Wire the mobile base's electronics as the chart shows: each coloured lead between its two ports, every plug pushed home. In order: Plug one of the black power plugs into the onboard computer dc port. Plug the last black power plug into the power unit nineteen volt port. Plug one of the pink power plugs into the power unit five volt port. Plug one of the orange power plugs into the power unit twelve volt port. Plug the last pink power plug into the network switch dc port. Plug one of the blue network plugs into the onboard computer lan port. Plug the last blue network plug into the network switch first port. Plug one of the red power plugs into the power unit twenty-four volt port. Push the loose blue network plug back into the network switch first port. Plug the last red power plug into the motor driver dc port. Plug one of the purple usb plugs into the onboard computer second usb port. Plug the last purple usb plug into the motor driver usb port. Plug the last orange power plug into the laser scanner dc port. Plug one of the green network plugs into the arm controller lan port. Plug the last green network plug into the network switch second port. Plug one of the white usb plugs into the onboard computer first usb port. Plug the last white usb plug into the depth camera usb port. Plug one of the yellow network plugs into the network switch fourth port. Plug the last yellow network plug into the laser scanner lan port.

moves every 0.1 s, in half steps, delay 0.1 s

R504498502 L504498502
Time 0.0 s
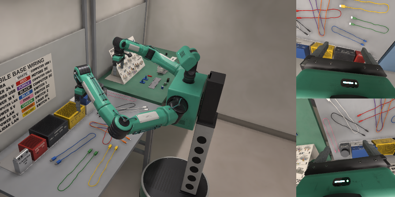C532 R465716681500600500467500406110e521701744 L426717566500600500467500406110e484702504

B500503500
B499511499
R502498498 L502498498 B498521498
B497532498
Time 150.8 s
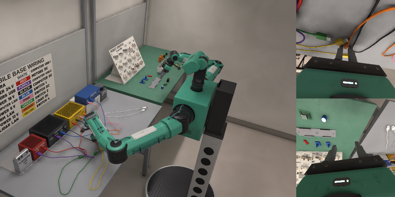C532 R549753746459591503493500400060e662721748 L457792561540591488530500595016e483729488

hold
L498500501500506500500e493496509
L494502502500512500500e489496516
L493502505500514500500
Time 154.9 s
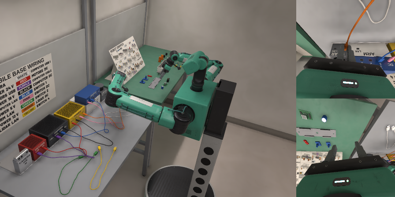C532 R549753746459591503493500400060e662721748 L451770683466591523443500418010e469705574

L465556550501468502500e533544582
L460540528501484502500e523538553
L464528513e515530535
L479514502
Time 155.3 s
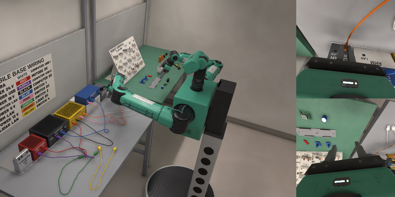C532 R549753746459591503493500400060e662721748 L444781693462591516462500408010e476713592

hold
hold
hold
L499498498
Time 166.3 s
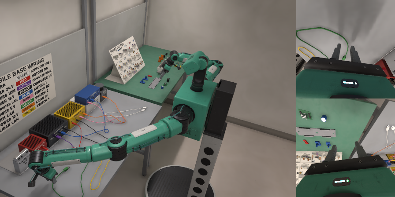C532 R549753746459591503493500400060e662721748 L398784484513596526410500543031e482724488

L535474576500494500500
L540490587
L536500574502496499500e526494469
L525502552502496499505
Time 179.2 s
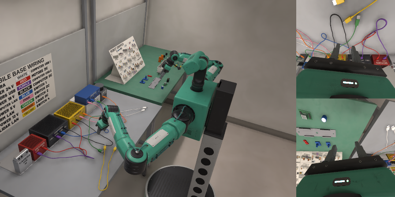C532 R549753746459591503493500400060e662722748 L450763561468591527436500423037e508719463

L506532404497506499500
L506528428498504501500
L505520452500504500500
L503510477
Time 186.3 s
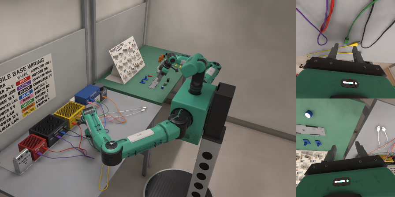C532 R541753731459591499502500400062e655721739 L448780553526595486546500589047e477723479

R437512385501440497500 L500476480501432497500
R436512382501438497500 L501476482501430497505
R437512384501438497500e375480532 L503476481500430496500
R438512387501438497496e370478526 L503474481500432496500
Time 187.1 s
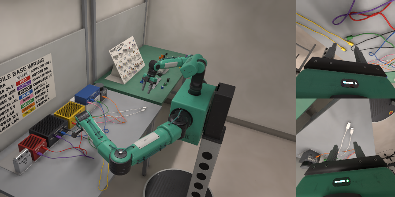C532 R516759684477593472578500437051e606714750 L448771546529594516451500587059e490721464

R440514391502438499500 L503474481504430498500e545494463
R441514393503438501500 L502474480504430498497e547498462
R441512393503440501500 L502474480504432498500e546496465
R440512391503440501496 L502474480504430498500
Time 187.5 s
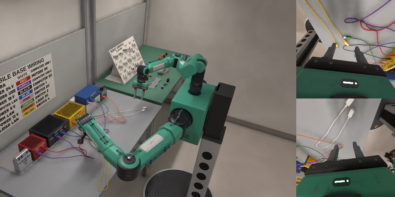C532 R503762661493594466598500478047e574713744 L448766542518593530415500552060e499719455

R441512393503440501500 L502474480502430499500
R441512393503438501500 L501474478502430499500
R440512395503438501500e380506399 L501474478504432498500
R440512395501440502496e389504389 L501476478504432500500
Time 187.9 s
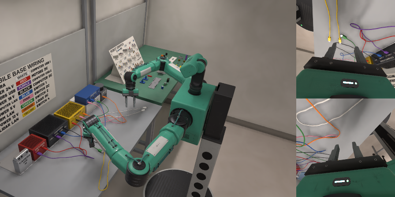C532 R490765637508594468597499523043e545715727 L448761537501593537400500504060e510719448

R439512394502440504500 L500474476503430501500
R440510395502440504500 L500472476503430501500
R444512405502442504500 L500478476503434501500
R449510417502450504500e440504382 L499480478503442501500
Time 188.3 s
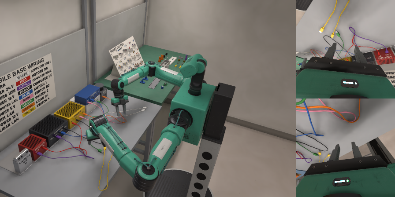C532 R477768615520595476578499563039e523717702 L447756532482592535411500455060e519719444

R461506440502464504500e461500410 L503484486501456502500
R475504463502476504503e478498440 L502486490500472500500
R489502485 L503492497500486500500
R497498497501496502495
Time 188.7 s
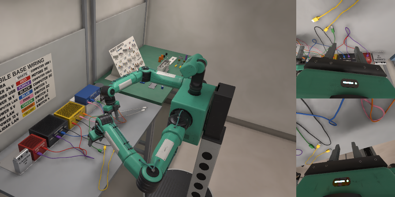C532 R468770601525595483556500583042e514718682 L447753528471591528431500428060e522720442

hold
hold
hold
hold
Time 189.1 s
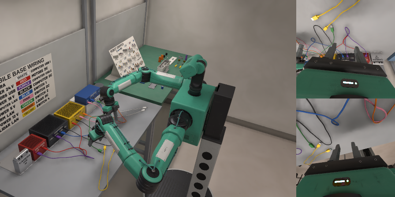C532 R467770600525596484555500584037e513717681 L447753528470591528432500427060e522720442

hold
hold
R503498503 L504496505
R504498505
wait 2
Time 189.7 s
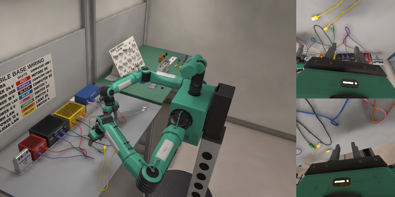C532 R467770600525596484555500584037e513717681 L447753528470591528432500427060e522720442

hold
B500501500
B500507500
B500519500
B500533500
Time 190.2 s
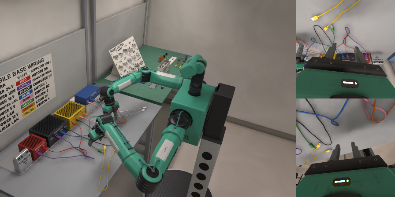C532 R467770600525596484555500584037e513717680 L447753528470591528432500427060e521720441

R499500494500500500500 B500545500
R499500494 B500553500
B500558500
B500560500
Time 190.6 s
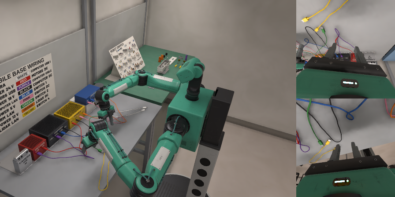C532 R460770584525596484555500584037e506718664 L440753511470591528432500427060e515720426

B500557500
B500551500
B500541500
B500530501
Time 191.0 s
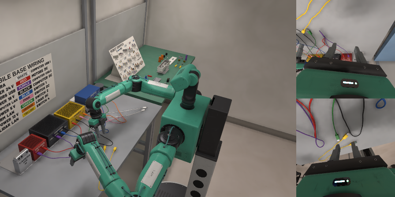C532 R451770561525596484555500584037e497718643 L431753489470591528432500427060e505720404

B500516501
hold
hold
hold
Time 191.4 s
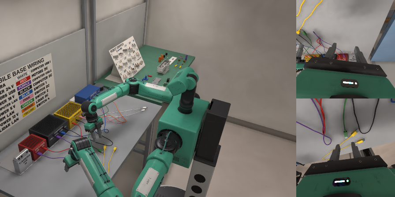C532 R448770554525596484555500584037e494718635 L428753482470591528432500427060e502720396

hold
R501502497 L501500497
R502524499
R503546501 L503496503
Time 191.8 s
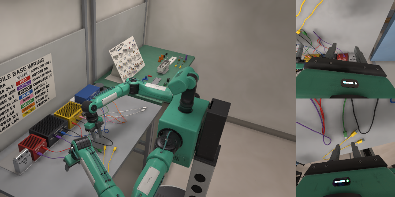C532 R448770554525596484555500584037e494718635 L428753482470591528432500427060e502720396

R504552498
R503542497
R504524498
hold
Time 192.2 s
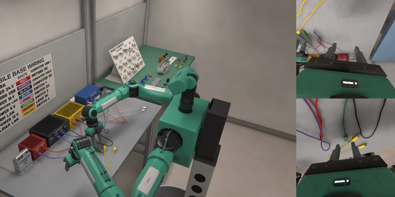C532 R448780554525595484555500584037e494724635 L428753482470591528432500427060e502720396

hold
hold
R504514500500502500492
R508532499500502500487e498510496
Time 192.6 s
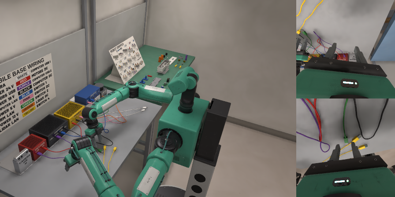C532 R448781554525596484555500584035e494724635 L428753482470591528432500427060e502720396

R513544499500502500500e501518497 Le496500502
R514540498
R512534497500502500500
R510526498
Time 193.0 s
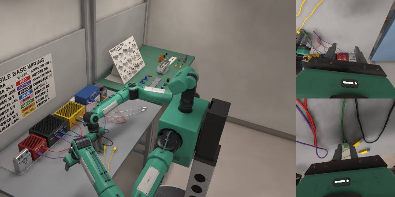C532 R450790553525595484556500583024e494728635 L428753482470591528432500427060e502720396

R506510498
hold
hold
R503498501500500500476
hold
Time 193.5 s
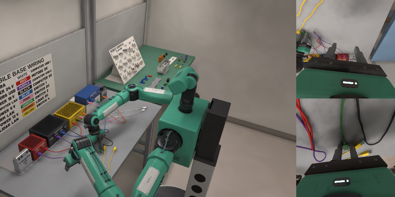C532 R451793553525595484556499583024e494730635 L428753482470591528432500427060e502720396

hold
hold
hold
hold
R488494512
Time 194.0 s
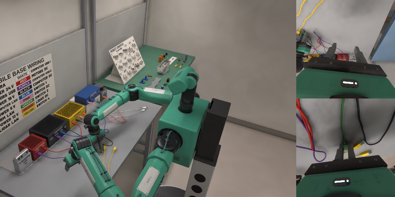C532 R451793553525595484556499583014e494730635 L428753482470591528432500427060e502720396

R472486521
R472466521
R483448516501502502500
R492438521501516502500e503460516
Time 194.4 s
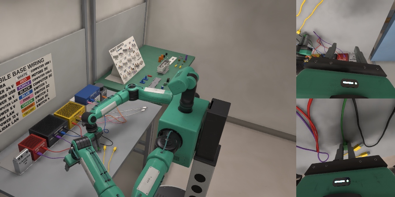C532 R446790556525595484556499583014e494729635 L428753482470591528432500427060e502720396

R498436531500530500500 Le498500501
R500432546500548500500
R500428556498562501500
R502432560500568500500
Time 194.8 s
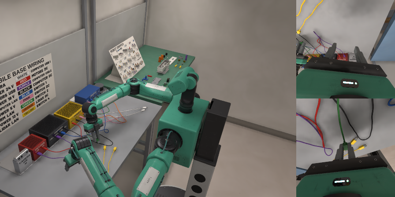C532 R444776562520596479572500569014e496720642 L428753482470591528432500427060e502720396

R498428562500568500500
R498430562500568500500
R498432566500568500500e542456558
R498446572500568500500e547460558
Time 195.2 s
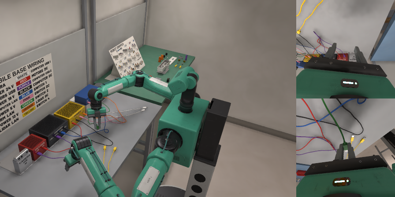C532 R444762574507596472596500526014e504713657 L428753482470591528432500427060e502720396

R499464579500568500500e548470556
R496482587500570500500e550480555
R494494592500568500500e551486552
R495498594500568500500e548488547
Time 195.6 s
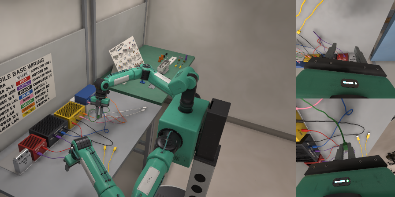C532 R443754591493596472597500476014e515705670 L428753482470591528432500427060e502720396

R495498596500568500500e549488544
R495498596500568500500e547488539
R497500595500568500500e542490532
R500498596500568500500e544492531
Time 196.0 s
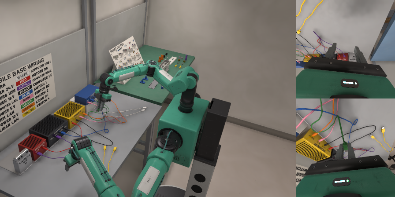C532 R441754611480596478574500433014e526703680 L428753482470591528432500427060e502720396

R501498598500570500500e540490526
R498498597501570502500e535488522
R498500597501570502500e529488516
R499508594500568500500e523492512
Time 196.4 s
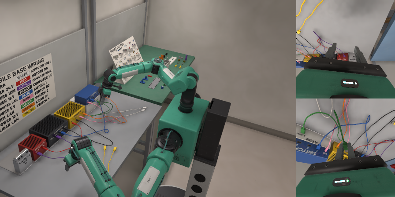C532 R440754631472596491532500405014e535700685 L428753482470591528432500427060e502720396

R500518587500566500500
R499526579502564499500
R497530569502558499500
R483536557500544500500
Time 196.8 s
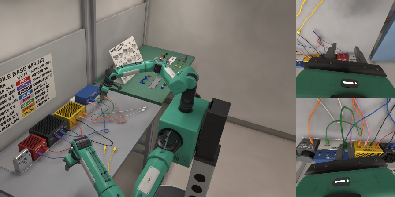C532 R439758649471596505484500401014e539700688 L428753482470591528432500427060e502720396

R469538544501528502500
R465532530501514502500
R470522517
R483510507e483506490
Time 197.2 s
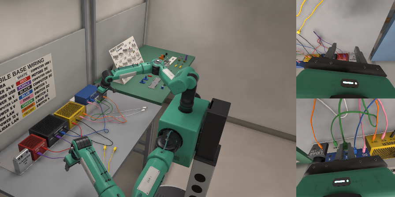C532 R433765659473596512461500408014e535704686 L428753482470591528432500427060e502720396

Re493496494
hold
R504498500
hold
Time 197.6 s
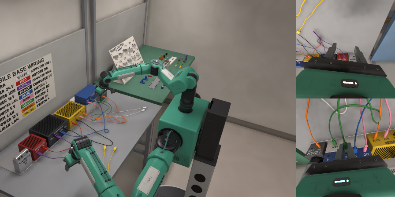C532 R431767660472595512461500408014e533703685 L428753482470591528432500427060e502720396

hold
R496500511501500502500
R488502518502500504500
R486502517502500506500
R486500513
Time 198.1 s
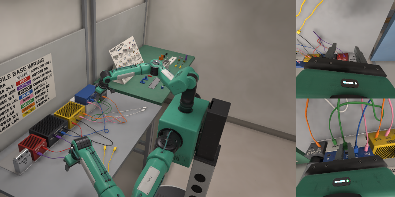C532 R430767661472595512461500408014e533704685 L428753482470591528432500427060e502720396

R487498510
R488498507
R487498506501500502500
R486498508
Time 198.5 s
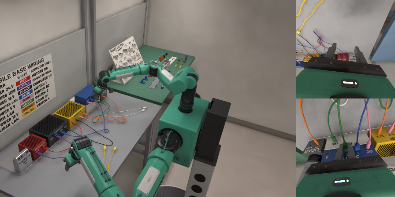C532 R426768663470595513461500408014e531705684 L428753482470591528432500427060e502720396

R484498509
R482498510502500504500
hold
hold
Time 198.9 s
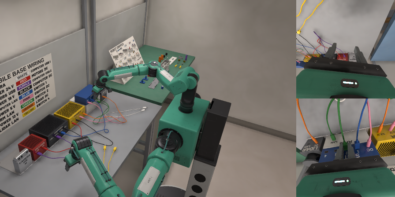C532 R424768664470595513461500408014e529706683 L428753482470591528432500427060e502720396

hold
R500498504
R506498499501500502500
R508498499
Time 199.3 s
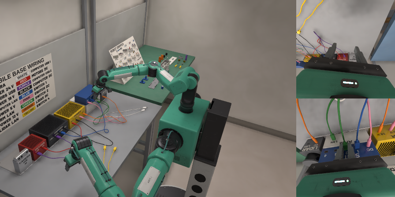C532 R424768664470595513461501408014e529706683 L428753482470591528432500427060e502720396

hold
hold
R506498499498500501514 L516500526500508500500
R506498499497500499508 L527504554500518500497
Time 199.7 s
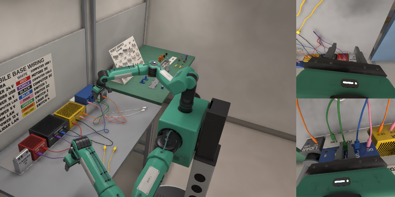C532 R424768664470594514461501408014e530706684 L428753482470591528432500427060e502720396

R508494499 L539506581497528499507
R506490499500500500500 L548508597497534499500
R514474496 L552510606497538499500
R525460493e516476506 L555512607499538498497
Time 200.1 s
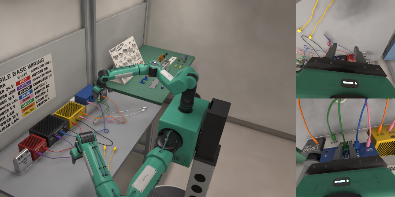C532 R425767664470595513461500408022e531705684 L435754497476592532420500440057e493720400

R549452497500498500500e536470517 L555510607499538498507
R572460501500494500507 L554510605499538498500
R591474515501492502500 L554510605497538499500
R603486527501490502505 L555510607497538499497e414500583
